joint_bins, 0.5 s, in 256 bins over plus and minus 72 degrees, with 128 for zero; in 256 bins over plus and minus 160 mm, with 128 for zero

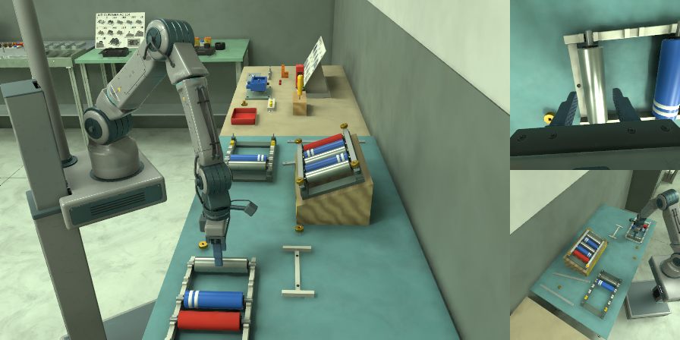R joints 59 42 -18 113 24 29 -59, 192 -447 911, 0 0 -100, -57 -82 0, 54. Torso joints 614. Base. Camera -189 -1313 1637, 44 77 -46, 86 -51 -3

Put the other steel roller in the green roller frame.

130 134 131 127 130 123 127 124 128 128 128 128
